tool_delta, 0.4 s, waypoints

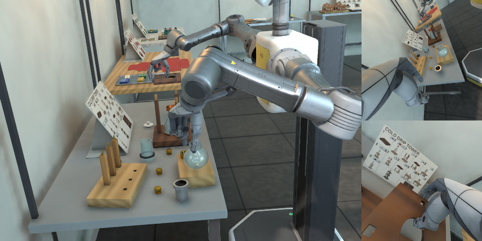R -149 471 1924, 1 100 0, -100 1 -4, 58, tips 13 14 134, 26 88 136, 7 88 135, -11 47 60. L -7 411 907, 0 100 0, 47 0 -88, 20, tips 14 -25 134, 16 -77 135, 7 -47 80, -11 -44 71. Base. Camera 727, -3 35 94, 100 7 0

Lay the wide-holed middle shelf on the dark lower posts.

R663512471501501500486t501537491i498482498m499481496r500500500 L500500500500500500499t500500500i500500500m500500500r500500500 B500500500
